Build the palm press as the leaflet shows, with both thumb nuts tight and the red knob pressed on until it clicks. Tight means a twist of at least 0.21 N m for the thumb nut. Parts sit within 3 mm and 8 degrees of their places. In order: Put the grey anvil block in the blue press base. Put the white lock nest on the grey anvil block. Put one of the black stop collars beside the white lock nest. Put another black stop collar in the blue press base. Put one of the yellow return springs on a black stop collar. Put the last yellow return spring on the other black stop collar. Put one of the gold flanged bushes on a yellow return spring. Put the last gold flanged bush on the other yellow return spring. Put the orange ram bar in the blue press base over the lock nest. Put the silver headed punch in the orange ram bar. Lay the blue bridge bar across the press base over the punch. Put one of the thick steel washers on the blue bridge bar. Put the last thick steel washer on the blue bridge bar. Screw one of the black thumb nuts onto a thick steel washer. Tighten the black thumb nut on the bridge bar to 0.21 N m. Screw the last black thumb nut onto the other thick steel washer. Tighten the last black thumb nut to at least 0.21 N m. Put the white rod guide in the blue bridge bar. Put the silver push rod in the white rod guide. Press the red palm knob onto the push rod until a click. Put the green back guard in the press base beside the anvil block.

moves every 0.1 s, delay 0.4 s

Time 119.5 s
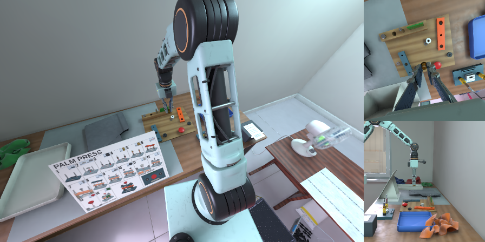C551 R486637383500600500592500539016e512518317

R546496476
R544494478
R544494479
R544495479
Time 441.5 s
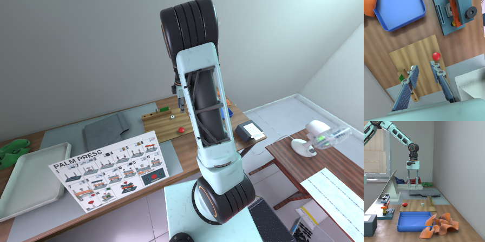C551 R499640389499600499530499404038e505521318

R494536507501497501500
R499532503501497500500
R500526501501497500500
R500522500
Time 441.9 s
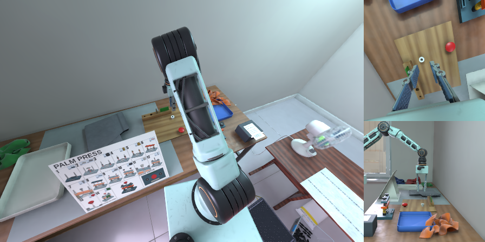C551 R486650399500600499535499407037e498534328

R501517500501499500500
R500512500
R500507500
R500505500
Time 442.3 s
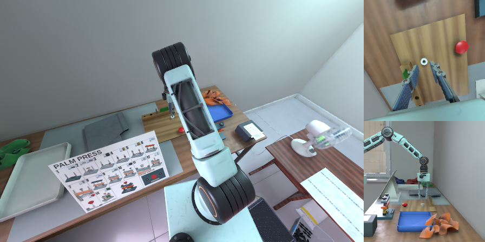C551 R484664401500600499540499408037e496543334

hold
hold
hold
R501504500
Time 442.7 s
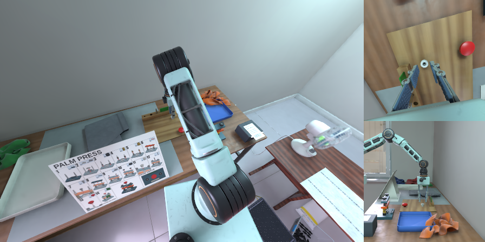C551 R484670401500600500541500409037e495545335

R502508500
R502510499
R501510499
R501508500
R501504501
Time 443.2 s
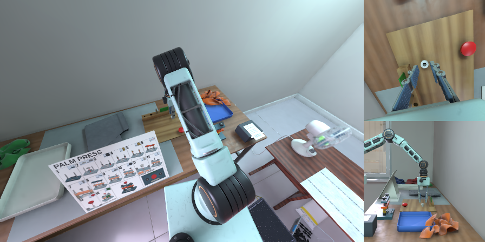C551 R484671402500600500541500409037e495546336

R501501500
hold
hold
hold
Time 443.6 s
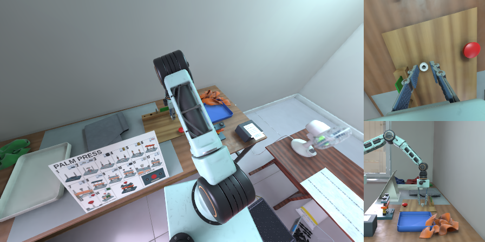C551 R485675401500600500541500409037e495548337

R500500500500500500463
hold
hold
hold
hold
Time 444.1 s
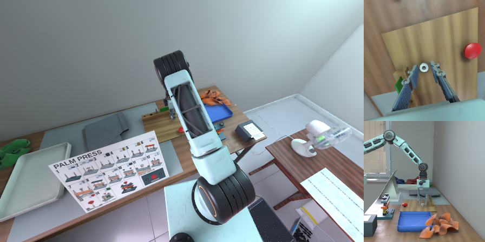C551 R485675401500600500541500409037e495548337

hold
hold
hold
R500496500
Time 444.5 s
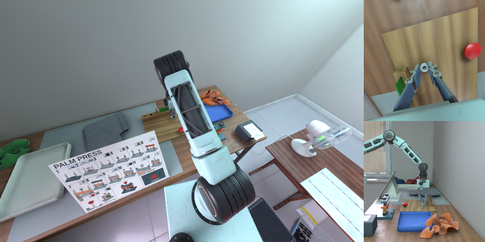C551 R485675401500600500541500409023e495548337

R500491500
R500482500
R500474500
R500462500
R502456498
R508455494
R515459490
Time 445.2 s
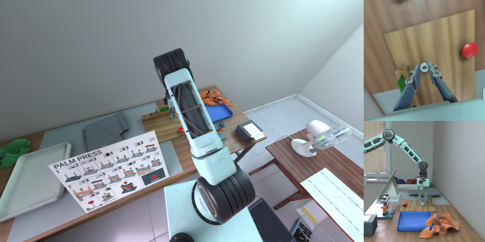C551 R485671401500600500541500409023e496546336

R524465485
R531473481
R536483478
R539490476499500500500
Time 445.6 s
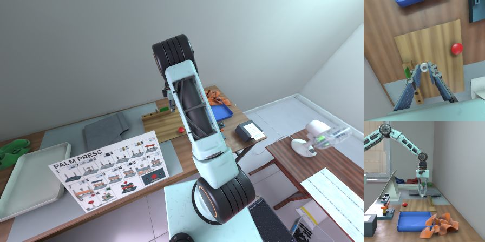C551 R487653400500600500541500409023e498535329

R541493475
R542493474
R541493474
R542493473
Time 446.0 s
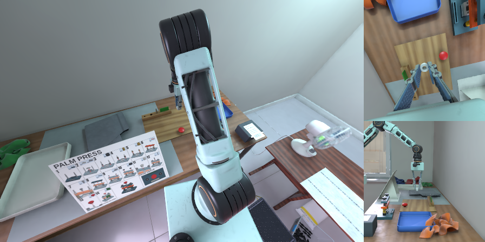C551 R499641393500600501541501409023e506523321

R542494473
R542494474
R542494475
R542494475
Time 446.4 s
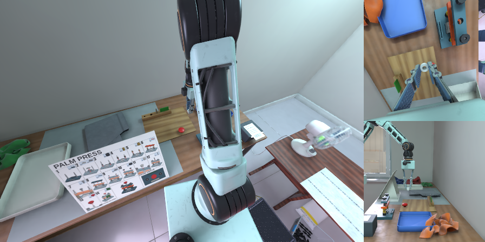C551 R517638382499600501541501409023e514515313

R540495475
R536499477
R526509483
R517519488
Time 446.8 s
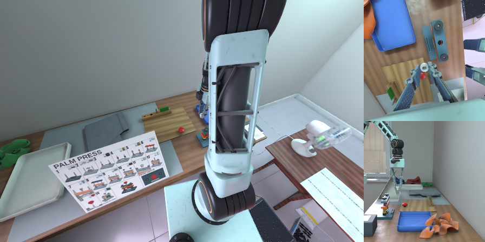C551 R536635370499600501541501409023e523509305

R508522494
R503520498
R501516500
R500512501
